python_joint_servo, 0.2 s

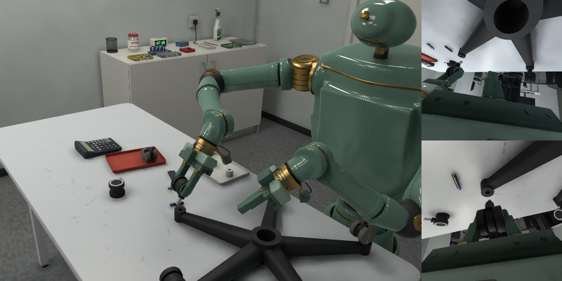R joints 88 53 -87 107 70 -84 97, 611 -278 110, 57 -11 -82, 18 98 0, 44. L joints 51 2 -41 99 52 -92 33, 587 -67 140, 53 -53 -67, 71 71 0, 0. Torso joints 230. Base. Camera 1234 456 698, -64 -64 -42, -72 70 3
right.servo_j([1.539, 0.925, -1.522, 1.876, 1.217, -1.474, 1.689])
right.gripper.move(0.044)
left.servo_j([0.890, 0.028, -0.709, 1.727, 0.916, -1.602, 0.578])
left.gripper.move(0.000)
torso.move(0.230)
base.move(0.000, 0.000, 0.000)

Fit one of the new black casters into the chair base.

right.servo_j([1.527, 0.930, -1.525, 1.883, 1.203, -1.466, 1.690])
right.gripper.move(0.034)
